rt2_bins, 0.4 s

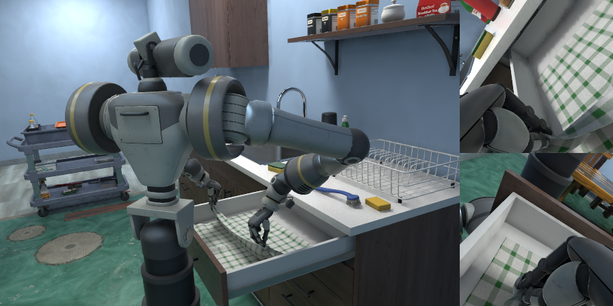R 292 -190 853, -10 -11 -99, -59 80 -3, 0, tips 13 31 105, 21 39 104, 5 38 105, -8 36 47, -18 35 43. L 534 84 870, 11 15 -98, -80 60 0, 0, tips 12 -34 105, 20 -39 105, 6 -41 106, -9 -36 47, -18 -35 42. Camera -672 -493 1425, 90 37 -25, 36 -93 -6

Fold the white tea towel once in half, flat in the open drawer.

0 117 138 111 129 132 128 255 128 128 128 128 128 128 128 128 128 128 128 128 128 128 128 117 138 110 131 132 129 255 128 128 128 128 128 128 128 128 128 128 128 128 128 128 128
